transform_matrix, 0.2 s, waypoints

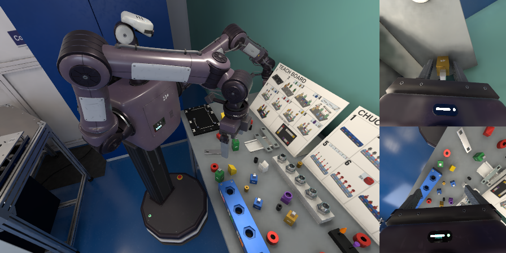R 443 4 258, 0 0 -100, 0 100 0, 110. L 379 706 27, 13 4 -99, -26 97 0, 48. Base. Camera 596 -390 707, -48 58 -66, 82 56 -11
right matrix: -1.000 0.000 -0.002 0.443 0.000 1.000 -0.002 0.004 0.002 -0.002 -1.000 0.258; gripper: 0.110
left matrix: -0.957 -0.257 0.131 0.379 -0.254 0.966 0.038 0.706 -0.136 0.003 -0.991 0.027; gripper: 0.048
base: 0.000 0.000 0.000

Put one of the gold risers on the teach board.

right matrix: -1.000 0.000 -0.001 0.443 0.000 1.000 -0.001 0.004 0.001 -0.001 -1.000 0.258
left matrix: -0.958 -0.257 0.130 0.380 -0.255 0.966 0.037 0.707 -0.135 0.002 -0.991 0.028; gripper: 0.008
